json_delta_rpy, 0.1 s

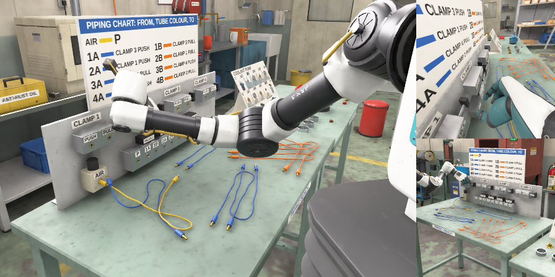R 414 -665 210, 41 -49 -77, -77 -64 -1, 13, tips 15 27 124, 15 67 126, 6 43 74, -10 41 63, -21 39 57. Base. Camera 374 247 528, -18 -91 -38, -98 20 1

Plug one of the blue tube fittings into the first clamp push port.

{"arm": {"position": {"x": 8.5, "y": 11.0, "z": -15.4}, "rotation": {"roll": 0.3, "pitch": 0.1, "yaw": -2.9}, "grip": 0.15, "ring": {"ring_x": 0.0, "ring_y": 0.0, "ring_z": 1.5}, "little": {"little_x": 0.1, "little_y": -0.1, "little_z": 1.0}}}
